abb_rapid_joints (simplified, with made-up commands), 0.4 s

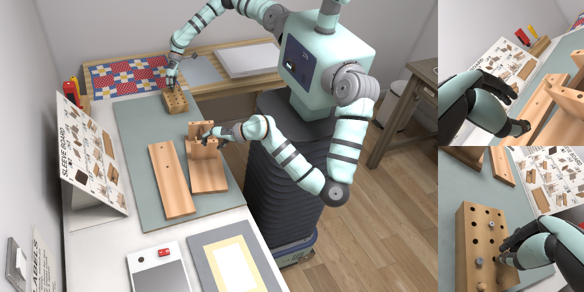R joints 34 86 -63 92 134 -36 -48, 417 -420 951, 0 0 -100, 71 70 0, 0, tips 13 35 105, 20 47 106, 6 46 105. L joints 22 40 -36 131 41 -73 58, 408 80 1042, 26 -25 -93, -83 44 -35, 36, tips 13 -15 105, 18 -64 106, 4 -64 105. Torso joints 372. Base. Camera 721 860 1867, -28 -65 -70, -93 35 5
T_ROB_R: MoveAbsJ [34.4,86.4,-62.8,92.3,133.6,-35.6,-48.1], v10, fine, tool0;
T_ROB_R: g_MoveTo 0.0;
T_ROB_R: Set_thumb [13.0,35.0,104.7];
T_ROB_R: Set_index [20.0,47.2,105.8];
T_ROB_R: Set_middle [5.6,45.9,105.0];
T_ROB_L: MoveAbsJ [21.6,39.6,-36.1,131.0,41.4,-73.4,57.5], v10, fine, tool0;
T_ROB_L: g_MoveTo 36.1;
T_ROB_L: Set_thumb [12.8,-15.0,104.7];
T_ROB_L: Set_index [18.1,-63.6,105.6];
T_ROB_L: Set_middle [3.6,-63.8,105.4];
Set_torso [371.8];
Set_base [0.0,0.0,0.0];

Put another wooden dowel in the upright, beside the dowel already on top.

T_ROB_R: MoveAbsJ [35.7,88.2,-63.0,94.8,132.6,-35.8,-45.3], v40, fine, tool0;
T_ROB_R: Set_thumb [14.0,42.4,101.3];
T_ROB_R: Set_index [19.0,43.0,104.4];
T_ROB_R: Set_middle [5.4,42.5,103.3];
T_ROB_L: g_MoveTo 36.5;
T_ROB_L: Set_thumb [12.5,-14.3,104.8];
T_ROB_L: Set_index [18.1,-63.5,105.6];
T_ROB_L: Set_middle [3.4,-64.4,105.7];
Set_base [0.0,0.1,0.0];
